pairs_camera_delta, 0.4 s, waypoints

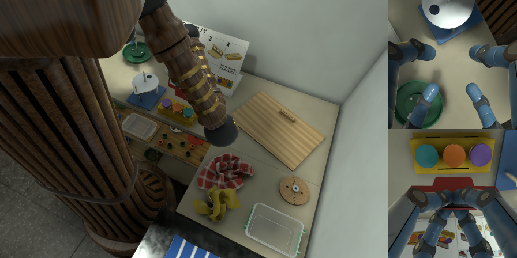R -47 -207 1238, -10 54 84, -30 -82 49, 3, tips 0 -11 178, 11 0 178, 0 11 178, -11 0 179. L -354 -433 1319, 23 80 55, -20 59 -78, 72, tips 0 46 179, 46 0 179, 0 -45 179, -46 0 178. Base. Camera 1099, 3 -56 -83

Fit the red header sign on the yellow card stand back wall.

R: position x=-12 y=+21 z=+33 rotation rx=+0.1 ry=-0.5 rz=+0.0 grip=-3 thumb thumb_x=-1 thumb_y=+14 thumb_z=-9 index index_x=-18 index_y=+3 index_z=-11 middle middle_x=+0 middle_y=-22 middle_z=-14 ring ring_x=+23 ring_y=-3 ring_z=-15 | L: position x=+0 y=+0 z=+0 grip=-1 thumb thumb_x=+0 thumb_y=+0 thumb_z=+0 index index_x=+0 index_y=+0 index_z=+0 middle middle_x=+0 middle_y=+0 middle_z=+0 ring ring_x=+0 ring_y=+0 ring_z=+0 | base forward=+0 left=+0 turn_left=+0.0
